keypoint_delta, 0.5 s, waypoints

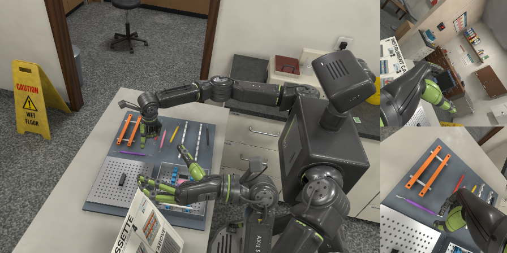R -105 892 820, -7 89 -45, 14 46 88, 8, tips 18 14 125, 20 39 115, 6 35 72, -9 33 68, -19 34 62. L -15 505 406, -74 -3 68, 68 -10 73, 96, tips 15 12 123, 21 -106 124, 4 -106 125, -13 -107 122, -28 -104 102. Base. Camera 1839, 6 69 72, 100 -9 0

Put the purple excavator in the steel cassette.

R500500501t500500500i500500500m500500501r500501499l501500500 L501500500500499501500499501 B537507500
